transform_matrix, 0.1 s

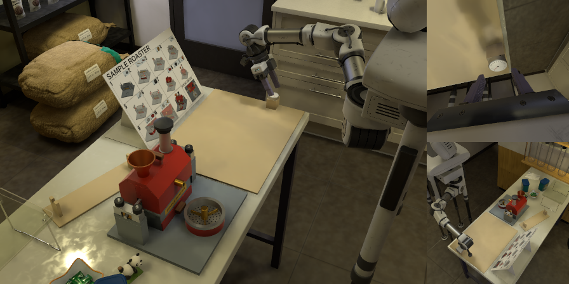R 656 -319 92, -50 -4 -87, 10 -100 -1, 57. Base. Camera 73 991 947, 43 -66 -62, -84 -55 0
matrix: 0.861 0.095 -0.499 0.656 0.088 -0.995 -0.038 -0.319 -0.500 -0.011 -0.866 0.092; gripper: 0.057
base: 0.000 0.000 0.000

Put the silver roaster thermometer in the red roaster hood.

matrix: 0.862 0.093 -0.499 0.659 0.082 -0.996 -0.043 -0.321 -0.501 -0.004 -0.865 0.087
